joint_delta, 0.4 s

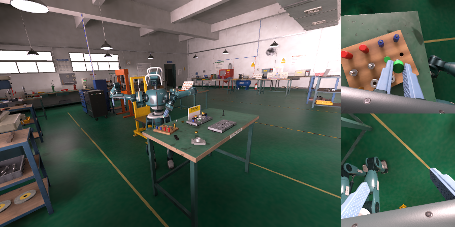R joints 40 102 -6 118 -64 115 -151, 269 -419 266, 0 0 -100, 0 -100 0, 110. L joints 109 42 -106 106 -68 53 -17, 469 63 148, 13 -51 -85, -97 -25 1, 19. Torso joints 325. Base. Camera 1881 -21 568, -96 10 -27, 12 99 -6

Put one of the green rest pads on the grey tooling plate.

R503500497500500500499500 L500500500500499499500481 B498493502
